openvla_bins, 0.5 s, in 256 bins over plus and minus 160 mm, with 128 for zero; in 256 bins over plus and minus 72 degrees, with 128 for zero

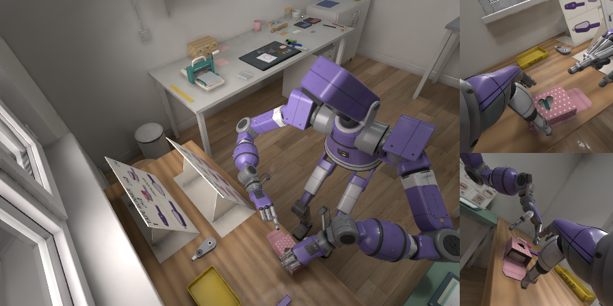R 165 276 994, 29 96 6, 17 1 -98, 72, tips 15 -12 123, 16 106 123, 6 44 75, -10 40 66. L 235 356 907, -7 48 87, 87 -39 29, 96, tips 15 12 123, 21 -103 125, 4 -106 125, -13 -107 121. Base. Camera 1001, -9 -68 -73

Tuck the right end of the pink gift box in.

129 136 136 123 130 128 136 128 137 129 128 112 129 128 128 128 128 128 128 129 144 145 128 128 128 255 128 126 129 128 131 129 128 131 128 128 131 128 128 128 128
